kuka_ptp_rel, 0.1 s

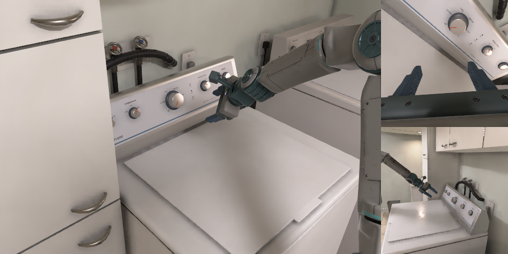R joints 54 31 33 104 25 1 -99, 666 -265 177, 76 -13 -64, 39 -69 60, 80. Torso joints 580. Camera 41 429 687, 61 -59 -53, -68 -73 3

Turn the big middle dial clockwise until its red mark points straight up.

PTP_REL {A1 0.89, A2 4.56, A3 3.08, A4 -2.50, A5 -3.45, A6 -2.33, A7 -1.92}
